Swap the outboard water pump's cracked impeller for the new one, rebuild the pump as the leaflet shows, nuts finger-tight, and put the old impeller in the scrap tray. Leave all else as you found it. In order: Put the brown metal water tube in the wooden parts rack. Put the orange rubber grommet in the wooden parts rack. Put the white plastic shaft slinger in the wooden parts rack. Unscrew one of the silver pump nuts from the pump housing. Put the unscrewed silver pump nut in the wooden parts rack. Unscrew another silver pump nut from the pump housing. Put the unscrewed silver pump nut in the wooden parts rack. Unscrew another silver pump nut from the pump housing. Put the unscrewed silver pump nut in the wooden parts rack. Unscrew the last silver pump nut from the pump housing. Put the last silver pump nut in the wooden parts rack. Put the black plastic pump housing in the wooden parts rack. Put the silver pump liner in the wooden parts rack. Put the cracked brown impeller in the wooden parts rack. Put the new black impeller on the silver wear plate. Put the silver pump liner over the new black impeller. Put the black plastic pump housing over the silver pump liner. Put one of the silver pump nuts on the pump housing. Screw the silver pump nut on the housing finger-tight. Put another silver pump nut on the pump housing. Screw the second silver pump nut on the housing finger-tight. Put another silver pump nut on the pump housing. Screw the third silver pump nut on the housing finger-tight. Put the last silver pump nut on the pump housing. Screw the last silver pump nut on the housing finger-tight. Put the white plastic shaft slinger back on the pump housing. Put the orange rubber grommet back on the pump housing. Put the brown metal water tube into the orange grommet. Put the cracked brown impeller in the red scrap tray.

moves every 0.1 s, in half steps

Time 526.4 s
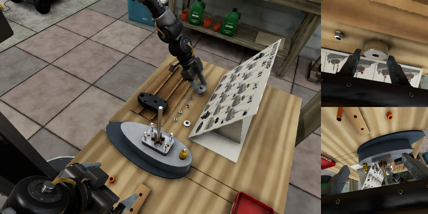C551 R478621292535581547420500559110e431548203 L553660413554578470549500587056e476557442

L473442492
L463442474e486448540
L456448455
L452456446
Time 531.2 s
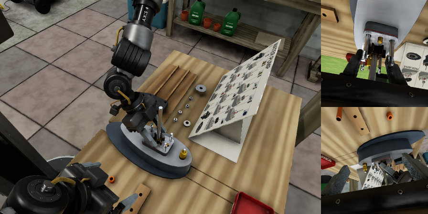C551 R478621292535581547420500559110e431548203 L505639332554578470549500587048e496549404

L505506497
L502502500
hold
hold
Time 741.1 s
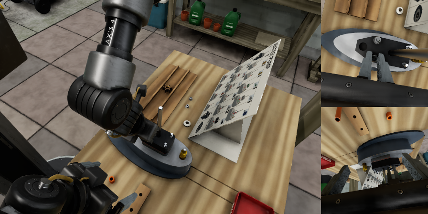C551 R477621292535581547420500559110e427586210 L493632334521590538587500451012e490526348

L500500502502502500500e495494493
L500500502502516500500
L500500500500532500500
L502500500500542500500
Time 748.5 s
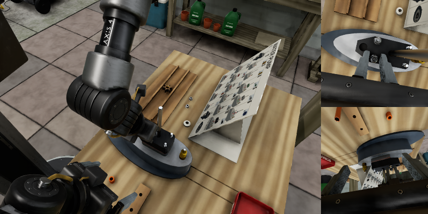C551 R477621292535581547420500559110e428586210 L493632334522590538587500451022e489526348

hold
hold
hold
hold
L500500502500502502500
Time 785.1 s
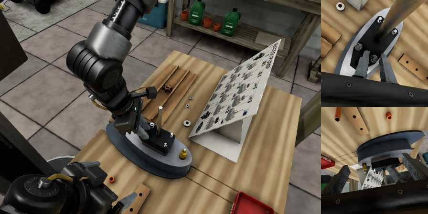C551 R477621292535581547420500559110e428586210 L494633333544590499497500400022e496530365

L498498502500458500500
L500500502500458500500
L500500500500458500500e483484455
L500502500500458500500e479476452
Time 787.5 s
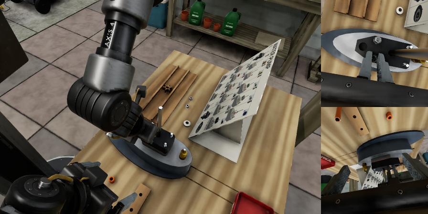C551 R477621292535581547420500559110e428587210 L493633334522590538587500450012e490527348

L500500500500532500500
L502500498500540500500
L502500498500542502500
L500500498500542502500e500488502
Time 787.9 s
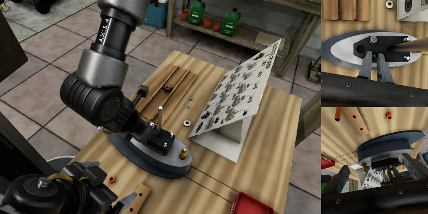C551 R477621292535581547420500559110e428587210 L494633334531590531572500430012e490526348

L500500498500542500500
L500500498500542500500
L500502498500542500500
L500502498500542500500
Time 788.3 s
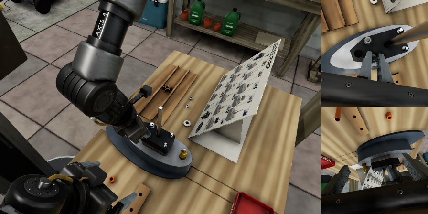C551 R477621292535581547420500559110e428586210 L494633333539590521548500412012e490524350

L500500498500542500500
L500500498500542502500
L500500498500542502500e518512541
L502500498500542500500
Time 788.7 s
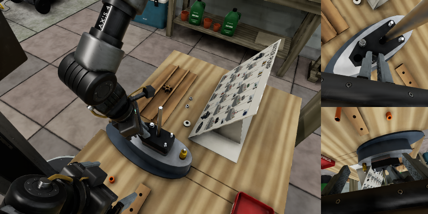C551 R477621292535581547420500559110e428586210 L494633333543590508520500402012e492524355

L502500500500542500500
L502500500500542500500e516514553
L502500500500542500500e520528568
L502500498500542500500
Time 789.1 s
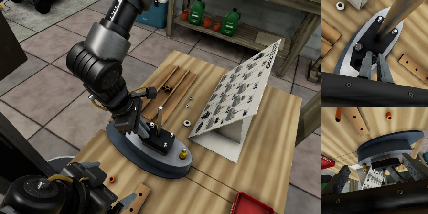C551 R477621292535581547420500559110e428586210 L494633333543590495490500401012e496528366

L502500498500542500500e515524571
L502500498500542500500e516534583
L502500498500542500500
L502500498500542498500
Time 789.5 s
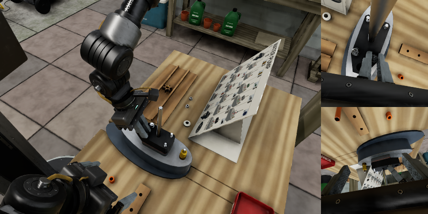C551 R477621292535581547420500559110e428586210 L494633332540590483461500408012e499533381

L502500498500542498500
L502500498500542500500
L500500498500542500500
L500500498498542500500
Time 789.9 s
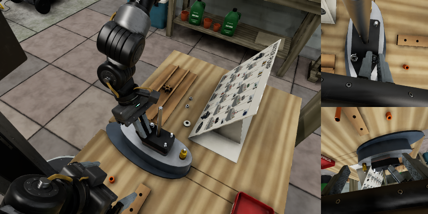C551 R477621292535581547420500559110e428586210 L494633332533590472435500424012e499537397

L500500498498542500500
L500500498500542500500
L500502498500538500500
L500502498500524500500
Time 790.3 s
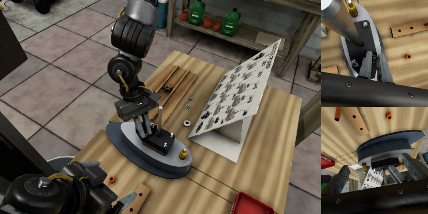C551 R477621292535581547420500559110e428586210 L494633332524590463416500446012e497541409

hold
L500500500500502500500
hold
hold
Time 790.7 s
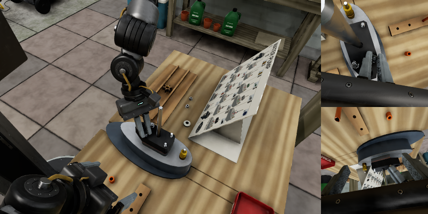C551 R477621292535581547420500559110e428586210 L493633332522590462414500449012e497541411

L500500500500500500514
L500500500500500500510
hold
hold
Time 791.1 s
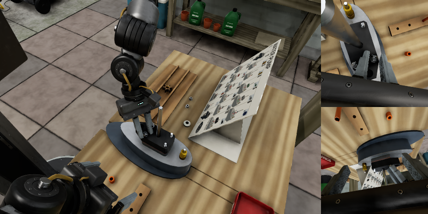C551 R477621292535581547420500559110e428586210 L494633332522590462414500449022e497541411

L500500500500490500500
L500500500500474500500
L502500500500462500500
L502500500500458500500
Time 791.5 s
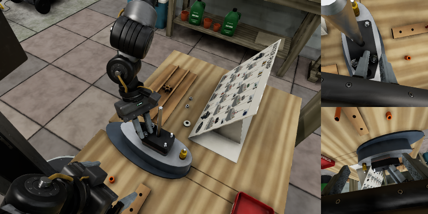C551 R477621292535581547420500559110e428586210 L494633332527590466422500437022e498541406

L502498500500458500500
L502498502500458500500
L500500502502458500500e506476420
L500500502502458500500
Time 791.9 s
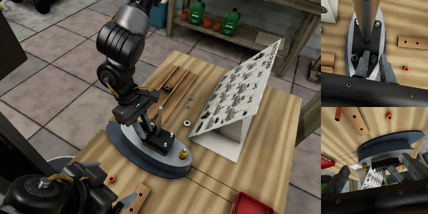C551 R477621292535581547420500559110e428586210 L494633332536590475444499417022e500537393

L502500502502458498500
L500500502500456500500
L500500502500456500500
L500500502500458500500
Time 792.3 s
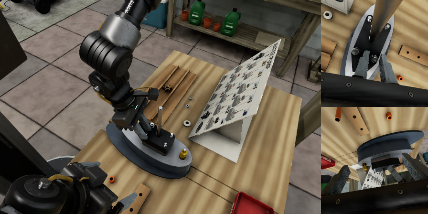C551 R477621292535581547420500559110e427586210 L494633332542590487471499404022e499534378

L500500502502458500500e489484429
L500498502502456500500
L498498502500458500500e480472430
L500498502500458498500
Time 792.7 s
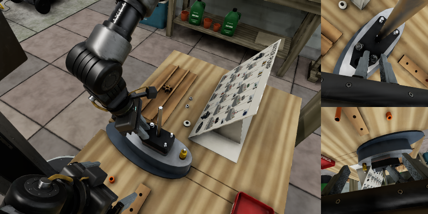C551 R477621292535581547420500559110e428586210 L494633333543590500501500400022e496531365

L500498502500458500500
L500500502500456500500e487494464
L500500502500456500500e484486461
L500500500502458500500e480478457
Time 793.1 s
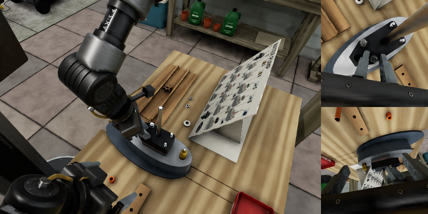C551 R477621292535581547420500559110e428587210 L494633333542590513531500405022e493528356

L498498500500460500500
L500500502500458500500
L500502502500458500500
L500502502500458500500
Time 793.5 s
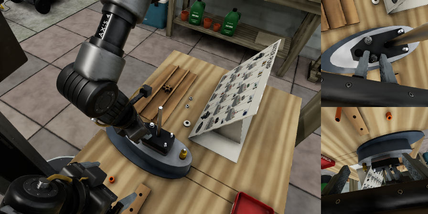C551 R477621292535581547420500559110e428586210 L494633333536590525557500418022e491527351

L498500502500458500500
L498500502500458500500e496500487
L498500502500458500500e489488480
L498500502500458500500
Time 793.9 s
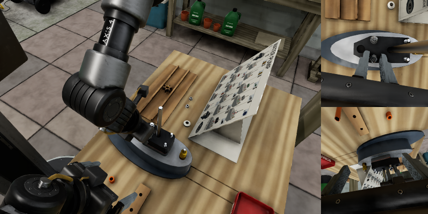C551 R477621292535581547420500559110e428586210 L494633334527590534579500438022e490527348

L498500500500468502500
L500500500500482502500
hold
hold
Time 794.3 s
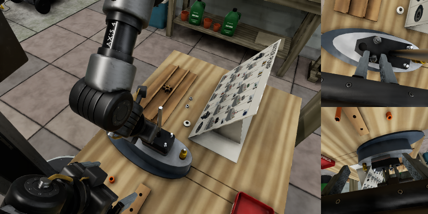C551 R477621292535581547420500559110e428586210 L494633334521590538587500451022e490527348

hold
L498498500500500500478
L500500500
Le497494493
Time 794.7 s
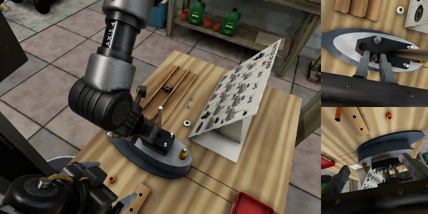C551 R477621292535581547420500559110e428586210 L493633334521590538587500451014e490527348

hold
L500500500500504500500
L502500500500518500500
L502500500500532500500
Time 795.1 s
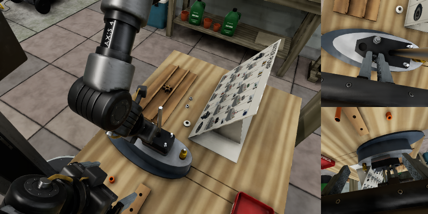C551 R477621292535581547420500559110e428586210 L493633334523590537585500447012e490526348

L502500500500540498500
L502500500500542500500
L502500500500542500500
L502500498500542500500
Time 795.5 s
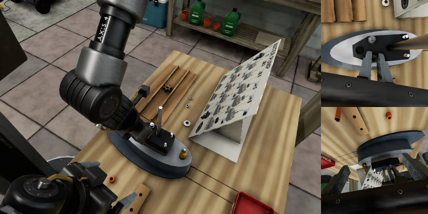C551 R477621292535581547420500559110e428586210 L494633333533590529566500425012e490525348

L502500500500542500500
L502500500500542500500
L502498500500542500500
L500498498502542500500
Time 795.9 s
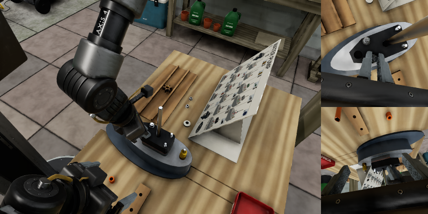C551 R477621292535581547420500559110e428586210 L494633333540590517541500409012e491524351

L500498498502542500500e510506526
L500498498500540500500
L500500498500540500500
L500500498500542500500e516510543
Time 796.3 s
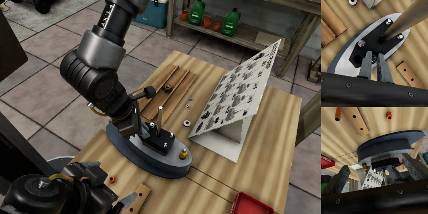C551 R477621292535581547420500559110e428586210 L494633333543590505512500401012e493525357

L502500498500542500500e523526560
L502500498500542500500
L502500498500542500500
L500500498500542498500e515528571
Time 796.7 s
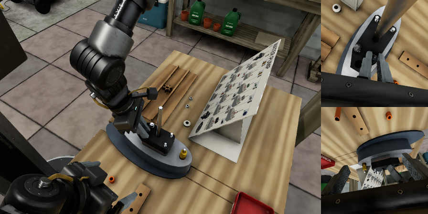C551 R477621292535581547420500559110e427586210 L494633332543590492482500402012e497528369

L500500498500540498500e515538585
L500498498500542500500
L500500498498542500500
L500500498498542500500
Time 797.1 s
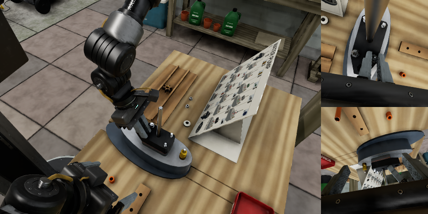C551 R477621292535581547420500559110e428586210 L494633332539590480454500411012e500535385

L500500500500540500500
L500500500500542500500
L500500500500542500500
L500500500500542500500
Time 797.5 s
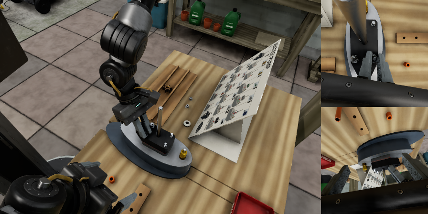C551 R477621292535581547420500559110e428587210 L494633332531590469430500429012e499539401

L500500500500542500500e489510557
L500498500500538500500
L500498500500524500500
L500498502500510500500
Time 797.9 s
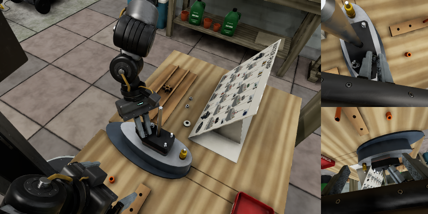C551 R477621292535581547420500559110e428587210 L493633332523590462414500448012e497541410

hold
hold
hold
L500498502500498500515
L500498502500498500510
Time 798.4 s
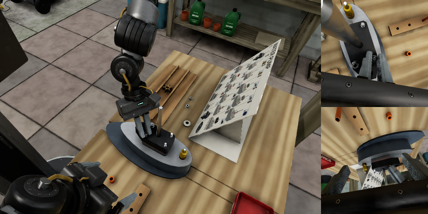C551 R477621292535581547420500559110e428586210 L493633332522590462414500449012e497541411

hold
hold
L500502500500492500500
L500500498500476500500
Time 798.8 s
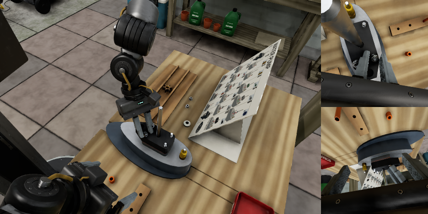C551 R477621292535581547420500559110e428586210 L494633332523590462415500447022e497541410

L500500498500462500500
L500500498500458500500
L500502500500458500500
L500500500502458500500
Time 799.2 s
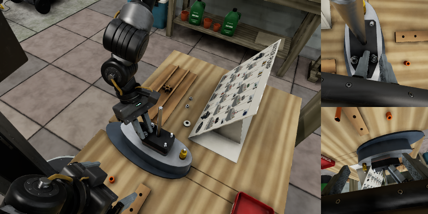C551 R477621292535581547420500559110e428586210 L494633332532590470432500427022e499539400

L502500502502456500500e507476416
L502500500500456500500
L500500500500458500500
L500500502500458500500e494480418
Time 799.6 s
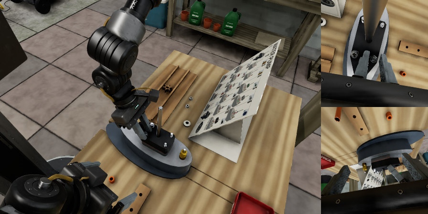C551 R477621292535581547420500559110e427586210 L494633332539590481457500410022e500535384

L502498502500458500500
L502500502502456500500
L500500502502456500500
L500500502500458500500
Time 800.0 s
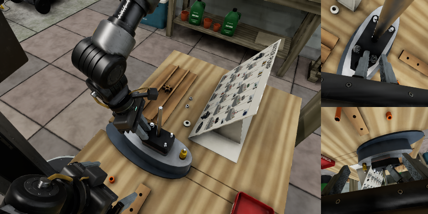C551 R477621292535581547420500559110e428587210 L494633332543590494486500401022e498532370

L500500502500458500500e486484443
L499500504500458500500e481472438
L499500504500458500500
L500500502500456500500
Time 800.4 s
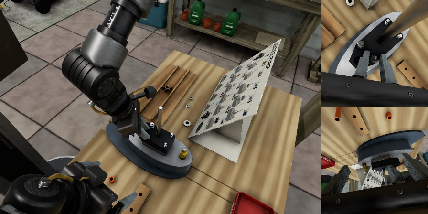C551 R477621292535581547420500559110e428586210 L494633333543590506515500401022e495529359

L500498502502456500500
L500498502502458500500e489496468
L498500502500458500500e483482463
L498500500500458500500
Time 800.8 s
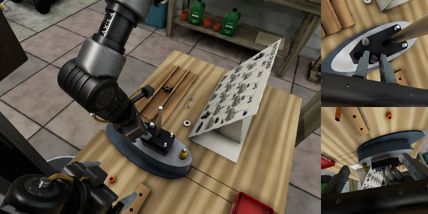C551 R477621292535581547420500559110e428586210 L494633333539590519544500410022e492527353

L496500499500458500500
L498498502500458500500e496502487
L499500504500458500500
L499500504500458500500
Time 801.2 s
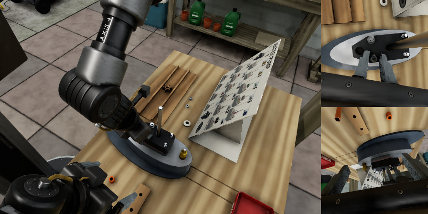C551 R477621292535581547420500559110e428586210 L494633334532590530569500427022e491527350

L498500502500458500500e495498491
L500498502500458500500e490488484
L500498502500468500500
L500498500500484500500
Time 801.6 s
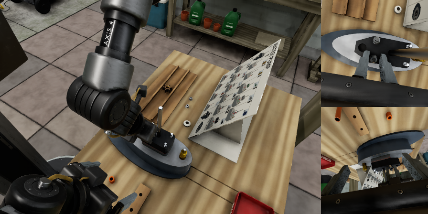C551 R477621292535581547420500559110e428586210 L494633334523590538586500449022e490526348

L500500502
L500500502500500500500
hold
L500500500500500500478
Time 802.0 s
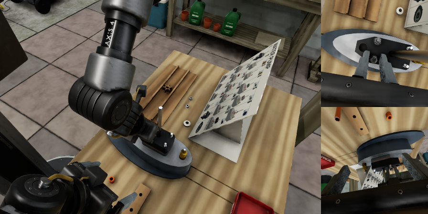C551 R477621292535581547420500559110e428586210 L494633334522590538587500451022e490527348

hold
L500500500
hold
L500500500500502500500
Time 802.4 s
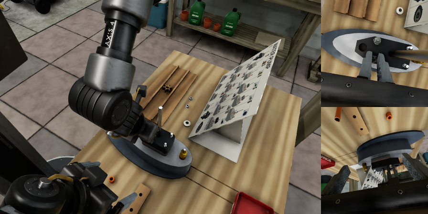C551 R477621292535581547420500559110e428586210 L494633334522590538587500451012e490527348

L500500500500516500500
L500500500500532500500
L500500498500542500500
L500500498500542500500e496486497
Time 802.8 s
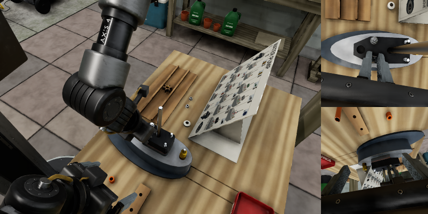C551 R477621292535581547420500559110e428586210 L494633334530590532574500433012e490525348

L500500498500542500500
L501500496500542500500
L501500496500542500500
L501500496500542500500
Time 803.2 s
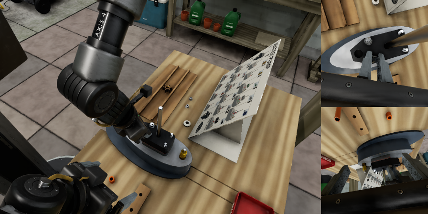C551 R477621292535581547420500559110e427586210 L494633333538590522551500414012e490523348

L500500498500542500500
L498500498500542502500e510502526
L498500498500542502500e517514537
L498500498500542500500
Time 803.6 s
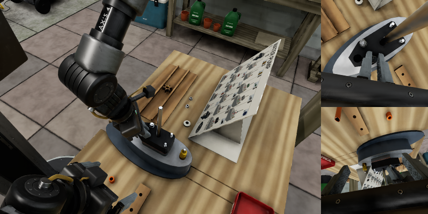C551 R477621292535581547420500559110e428586210 L494633333543590510523500403012e492524353

L498500498500542500500
L498500498500542500500e517516547
L498502498500542500500e523526562
L498502498500542502500
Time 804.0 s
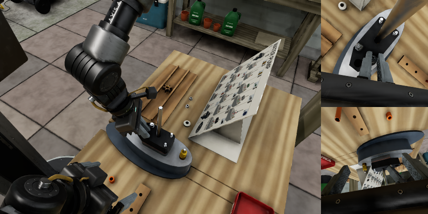C551 R477621292535581547420500559110e428586210 L494633333544590497493500400012e495527362

L498500500500542502500
L496500497500542500500e515524571
L498500500500542500500e516536581
L498502500500542500500
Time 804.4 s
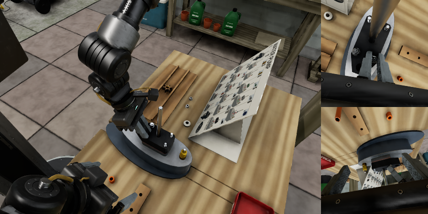C551 R478621292535581547420500559110e428587210 L494633332541590484464500407012e499532376

L498502500500542500500
L498502500500542500500
L498502500502542502500
L498502500500542502500
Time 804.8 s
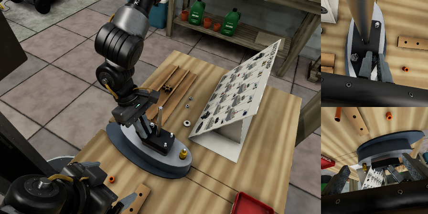C551 R477621292535581547420500559110e428586210 L494633332535590473438500421012e500536393

L498502500500542502500
L498502500500542500500
L498502502500542500500
L498502502500540500500
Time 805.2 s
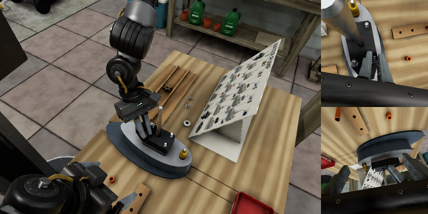C551 R477621292535581547420500559110e428586210 L494633331525590463418500443012e498540406

L498502502500526500500
hold
hold
hold
L500502502502500500515
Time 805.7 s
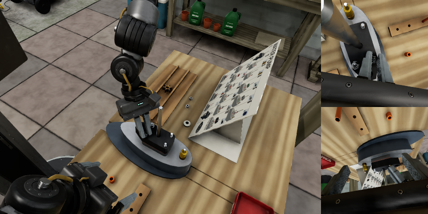C551 R477621292535581547420500559110e428586210 L494633331523589461414500449012e497541411

L500502502502500500510
hold
hold
L500498500500490500500
